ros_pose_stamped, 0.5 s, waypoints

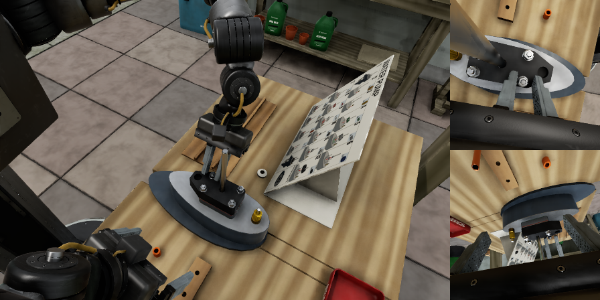R 469 -9 992, 17 56 -81, -96 29 0, 110. L 478 213 943, -8 -43 -90, -98 18 1, 23. Base. Camera 602 -128 1468, -18 61 -77, 94 34 5
right_pose: {position: {x: 0.4687, y: -0.0090, z: 0.9920}, orientation: {x: -0.565, y: 0.765, z: 0.185, w: 0.249}}
right_gripper: {position: 0.1099}
left_pose: {position: {x: 0.4780, y: 0.2134, z: 0.9433}, orientation: {x: 0.626, y: -0.747, z: 0.142, w: 0.174}}
left_gripper: {position: 0.0232}
base: {forward: 0.0000, left: 0.0000, turn_left: 0.000}

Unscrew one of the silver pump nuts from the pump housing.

right_pose: {position: {x: 0.4685, y: -0.0094, z: 0.9921}, orientation: {x: -0.565, y: 0.765, z: 0.185, w: 0.249}}
left_pose: {position: {x: 0.4780, y: 0.2135, z: 0.9433}, orientation: {x: 0.626, y: -0.746, z: 0.142, w: 0.174}}
left_gripper: {position: 0.0002}
